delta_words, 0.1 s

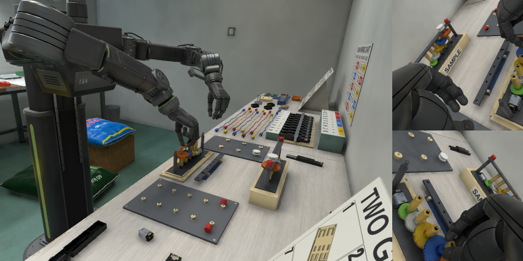R -13 292 727, 1 100 -1, 100 -1 1, 5, tips 12 29 105, 20 46 105, 5 46 105, -8 35 48, -18 35 44. L 75 240 878, -12 99 -7, -52 0 85, 18, tips 13 -24 104, 20 -55 106, 5 -55 105, -8 -34 55, -18 -33 50. Base. Camera 377, 2 33 95, 100 -6 0

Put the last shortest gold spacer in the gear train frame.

R down 7 close 5t500505498i499498499m500498499r500500501l500499501 L right 0t500500500i500500500m500500500r500500500l500500500 B500500500
